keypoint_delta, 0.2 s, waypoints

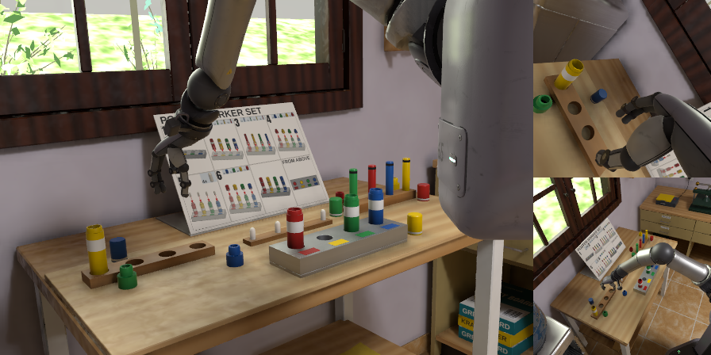R -177 205 892, 0 100 0, -79 0 62, 50, tips 12 8 104, 20 70 105, 5 71 105, -8 34 55. Base. Camera 365, -1 21 98, 100 4 0

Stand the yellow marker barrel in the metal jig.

R448500483506500499495500499t500500500i500499500m500500500r500500499 B500500500
